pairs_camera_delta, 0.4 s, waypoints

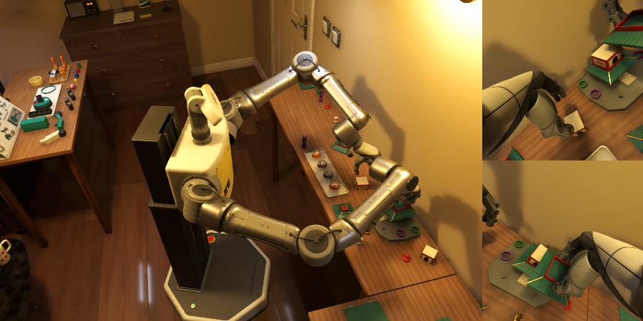R 565 150 1334, 6 73 68, 97 -20 12, 48, tips 13 18 134, 25 82 135, 7 82 135, -11 47 60. L 518 46 1533, 8 76 65, -100 7 5, 61, tips 12 -12 134, 25 -90 136, 7 -90 135, -11 -43 71. Base. Camera 1995, -8 -73 -68

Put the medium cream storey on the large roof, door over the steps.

R: position x=+30 y=-29 z=+46 rotation rx=+0.2 ry=+0.7 rz=+0.0 grip=-15 thumb thumb_x=-1 thumb_y=+18 thumb_z=-3 index index_x=-1 index_y=-9 index_z=-1 middle middle_x=+0 middle_y=-9 middle_z=-1 ring ring_x=+0 ring_y=-1 ring_z=+0 | L: position x=-6 y=+3 z=+22 rotation rx=+1.8 ry=+0.2 rz=+0.9 grip=+1 thumb thumb_x=+0 thumb_y=+0 thumb_z=+0 middle middle_x=+0 middle_y=+1 middle_z=+0 ring ring_x=+0 ring_y=+0 ring_z=+0 | base forward=+0 left=+0 turn_left=+0.0
